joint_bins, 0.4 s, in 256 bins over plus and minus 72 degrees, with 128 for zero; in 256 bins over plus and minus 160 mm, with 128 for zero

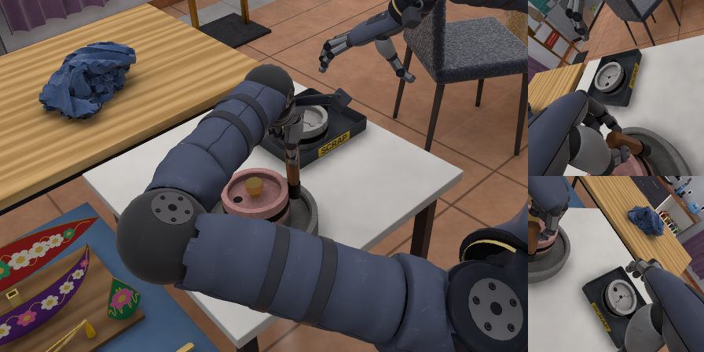R joints 104 44 -77 109 -96 78 -141, 522 -111 242, 0 0 -100, 88 48 0, 96, tips 15 -36 107, 21 129 107, 4 130 108, -13 131 104, -31 125 84. L joints 121 45 -109 112 100 -49 18, 505 89 184, 0 0 -100, -66 75 0, 9, tips 15 -30 124, 16 -62 125, 7 -45 63, -10 -42 56, -22 -41 51. Torso joints 555. Camera -87 582 785, 62 -44 -65, -63 -77 -8

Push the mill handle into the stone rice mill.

128 128 128 128 128 128 128 255 128 128 128 128 128 128 128 128 128 128 128 128 128 128 128 130 128 131 126 132 124 126 0 128 128 128 128 128 128 128 128 128 128 128 128 128 128 128 128
